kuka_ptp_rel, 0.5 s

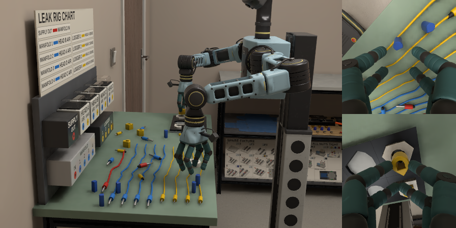R joints 67 52 -77 127 -104 94 -2, 366 -151 61, 0 0 -100, -26 -96 0, 21, tips 19 -16 131, 19 21 131, -19 6 127, -19 -6 126. L joints 84 106 -96 101 -91 79 42, 316 565 57, 0 0 -100, 68 73 0, 36, tips 19 26 131, 19 -26 131, -19 -26 131, -19 26 131. Torso joints 708. Base. Camera 307 1785 542, 6 -97 -25, -100 -7 2

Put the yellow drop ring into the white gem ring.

R: PTP_REL {A1 -0.32, A2 -1.50, A3 -0.75, A4 -1.14, A5 -0.77, A6 0.45, A7 1.51}
R: GRIP(6.2)
L: PTP_REL {A1 0.01, A2 0.04, A3 0.01, A4 0.06, A5 -0.01, A6 0.01, A7 0.03}
L: GRIP(35.5)
